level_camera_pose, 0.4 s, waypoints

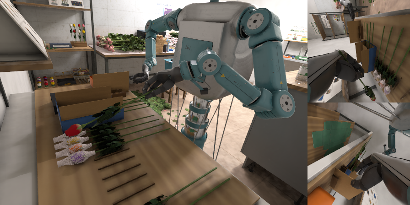R -100 330 988, -81 26 -52, 55 7 -83, 28, tips 15 26 124, 21 68 126, 4 68 126. L -2 230 534, -68 59 -43, 53 -1 -85, 0, tips 15 -44 123, 22 -52 125, 4 -51 125. Base. Camera 1219, 3 43 90, 100 -7 0
R475583497419526448555507417028t500500500i500500500m500500500 L499558383432559457553499415000t500500500i500500500m500500500 B500500500

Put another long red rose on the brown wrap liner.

R475583497419526448556506417028 L487554406430557456553500415000t502494498i499505498m500501499
